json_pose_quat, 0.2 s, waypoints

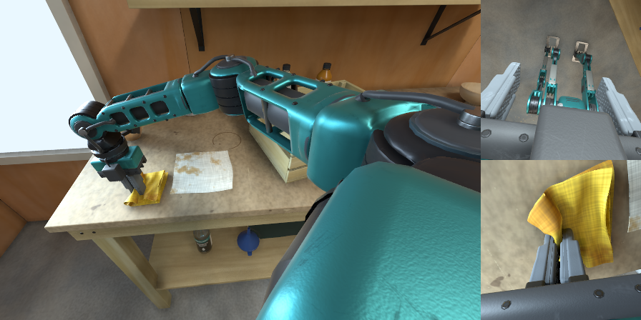R 532 -171 15, -7 -7 -99, -75 -66 10, 8. L 355 107 245, 0 0 -100, 0 -100 0, 94. Camera 93 -64 439, 47 -58 -67, -77 -64 0
{"right": {"position": [0.532, -0.171, 0.015], "rotation": [0.046, 0.910, -0.412, -0.020], "gripper": 0.008}, "left": {"position": [0.355, 0.107, 0.245], "rotation": [0.000, 1.000, 0.001, 0.000], "gripper": 0.094}}

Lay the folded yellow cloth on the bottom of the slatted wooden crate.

{"right": {"position": [0.530, -0.173, 0.016], "rotation": [0.048, 0.910, -0.412, -0.021], "gripper": 0.004}}
